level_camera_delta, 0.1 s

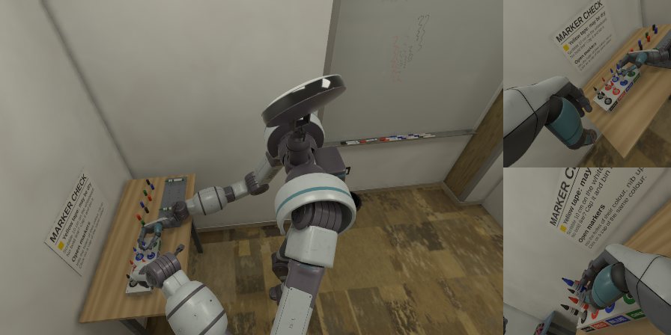R -560 1145 680, 0 -1 -100, -100 2 0, 9, tips 21 41 154, 34 70 155, 10 71 155. L -417 1011 439, 0 100 0, 96 0 -28, 40, tips 21 -28 153, 34 -88 154, 9 -88 154. Base. Camera 2056, -3 69 72, 100 5 0

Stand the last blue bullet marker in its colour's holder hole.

R500504500499500500491t502511497i499495499m499495497 L500500500500500500501t500500500i500501500m500501500 B500500500
